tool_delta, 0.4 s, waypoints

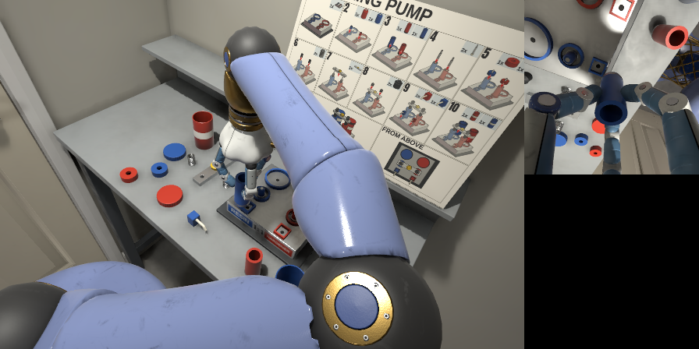R 0 438 386, -1 100 0, -71 -1 -70, 25, tips 0 -20 146, 17 10 146, -18 11 145. Base. Camera 589, 6 73 68, 100 -8 0

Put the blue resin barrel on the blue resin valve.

R493459499500501448485t500524487i472483480m529484479
